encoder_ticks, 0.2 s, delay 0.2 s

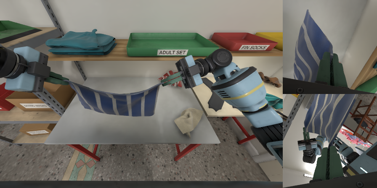R joints 83 37 -38 96 127 -79 -97, 479 -89 1079, -27 92 -27, -65 -38 -65, 2. L joints 87 59 -25 130 76 -102 -38, 473 287 1089, 56 -18 -81, 82 0 57, 3. Torso joints 400. Base. Head 0 46. Camera 197 0 1306, 70 0 -72, 0 -100 0
2995,2465,1616,3144,3496,1154,943,2,3032,2716,1760,3528,2910,890,1614,3,400,0,0,2048,2049,2569

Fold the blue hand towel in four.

2996,2465,1616,3144,3497,1155,945,0,3049,2762,1732,3521,2934,932,1602,0,400,0,0,2048,2049,2569
